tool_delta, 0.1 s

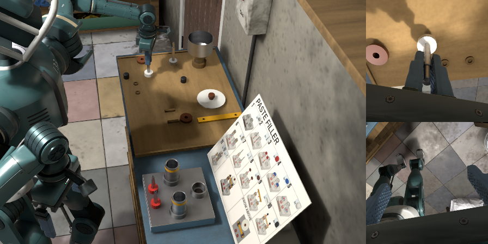R -227 837 567, 0 100 0, -30 0 -95, 110. L -101 1133 1470, -1 100 0, -16 0 -99, 11. Base. Camera 1227, 2 71 71, 100 -3 0

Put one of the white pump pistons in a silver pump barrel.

R500500500 L518541486500500500489 B500500500
